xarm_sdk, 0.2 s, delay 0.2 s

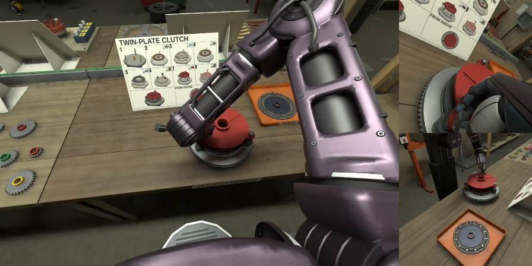R 416 -60 974, -1 0 -100, 83 -56 -1, 10, tips 13 28 104, 20 48 105, 5 53 105, -9 36 47, -18 35 43. Base. Head -10 55. Camera 122 -11 1429, 56 -10 -82, -17 -98 0
arm.set_servo_cartesian([416.3, -60.2, 973.8, -179.6, 0.0, 56.0])
arm.set_gripper_position(106)
arm.move_thumb(12.8, 27.8, 104.0)
arm.move_index(20.2, 48.4, 104.5)
arm.move_middle(4.9, 52.5, 104.5)
arm.move_ring(-8.8, 35.9, 46.8)
arm.move_little(-18.0, 34.9, 42.7)
base.move(0.0, 0.0, 0.0)
head.move(-10.0, 55.0)

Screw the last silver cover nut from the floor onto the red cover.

arm.set_servo_cartesian([415.5, -61.1, 973.4, -179.7, 0.2, 51.4])
arm.set_gripper_position(0)
arm.move_thumb(12.6, 36.0, 101.0)
arm.move_index(19.6, 46.1, 103.8)
arm.move_middle(4.7, 47.7, 102.7)
arm.move_ring(-9.0, 36.1, 46.4)
arm.move_little(-17.4, 34.1, 43.4)
